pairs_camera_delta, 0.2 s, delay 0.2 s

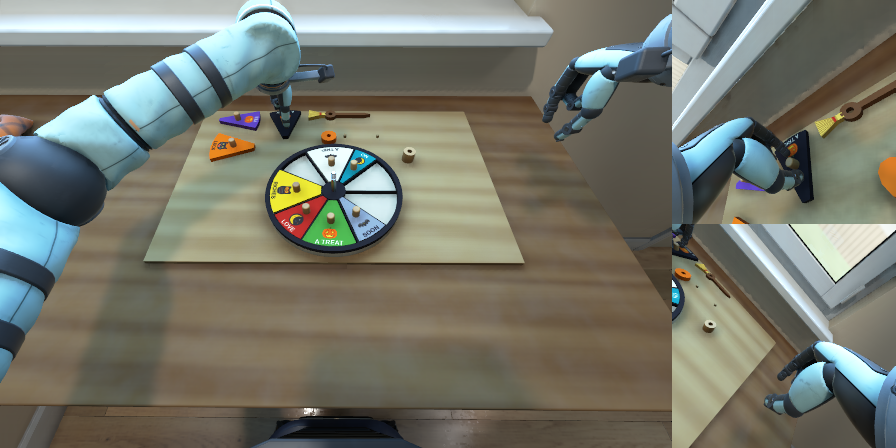R 292 -134 364, 0 54 84, 0 -84 54, 14, tips 13 21 105, 13 58 106, 5 37 62. L -104 -214 550, 0 55 84, 31 79 -52, 13, tips 13 -22 104, 13 -58 105, 5 -36 62. Base. Head 0 35. Camera 1155, 0 -54 -84

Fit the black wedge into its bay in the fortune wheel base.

R: position x=+0 y=+0 z=+0 grip=+1 thumb thumb_x=+0 thumb_y=+0 thumb_z=+0 index index_x=+0 index_y=+0 index_z=+0 middle middle_x=+0 middle_y=+0 middle_z=-1 | L: position x=+0 y=+0 z=+0 grip=-10 thumb thumb_x=-1 thumb_y=-6 thumb_z=+0 index index_x=+0 index_y=+9 index_z=+0 middle middle_x=+0 middle_y=+0 middle_z=+0 | base forward=+0 left=+0 turn_left=+0.0
